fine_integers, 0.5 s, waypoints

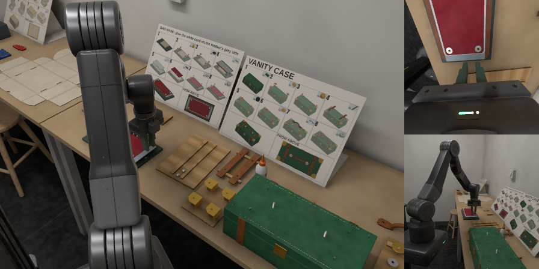R 276 431 60, 0 1 -100, 91 40 0, 17. Base. Camera 9 -428 834, 37 68 -64, 88 -48 0
27644,43127,6005,-17113,-26288,-69,1727,0,0,0

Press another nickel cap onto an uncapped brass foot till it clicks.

31289,31674,5711,-18519,-25355,-15,1727,-2,1,0
